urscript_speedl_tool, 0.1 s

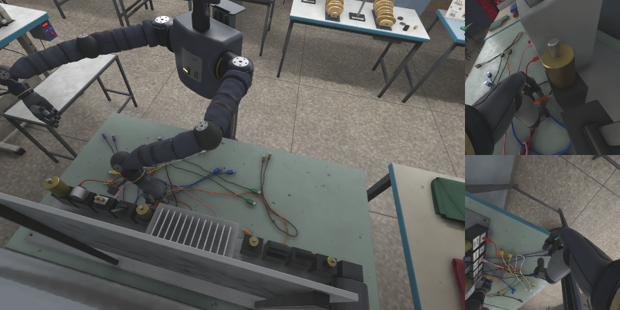R -681 709 621, 84 34 -41, -31 94 15, 10, tips 18 29 107, 18 65 108, 6 43 74, -10 41 66, -22 40 59. L -247 834 328, -4 97 -24, -98 0 18, 1, tips 18 -35 106, 18 -57 108, 6 -46 63, -10 -43 55, -22 -42 50. Base. Camera 862, 4 82 57, 100 -5 0

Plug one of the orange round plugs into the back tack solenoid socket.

speedl(in_tool([0.000, 0.000, 0.000, 0.00, 0.00, 0.00]), a=5) # right
rq_move(227) # right
set_thumb([0.000, 0.000, 0.000]) # right
set_index([0.000, 0.000, 0.000]) # right
set_middle([0.000, 0.000, 0.000]) # right
set_ring([0.000, 0.000, 0.000]) # right
set_little([0.000, 0.000, 0.000]) # right
speedl(in_tool([0.007, 0.006, -0.002, -0.04, 0.02, 0.08]), a=5) # left
rq_move(255) # left
set_thumb([0.000, 0.000, 0.000]) # left
set_index([0.000, 0.000, 0.000]) # left
set_middle([0.000, 0.000, 0.000]) # left
set_ring([0.000, 0.000, 0.000]) # left
set_little([0.000, 0.000, 0.000]) # left
set_base([0.000, 0.000, 0.00])
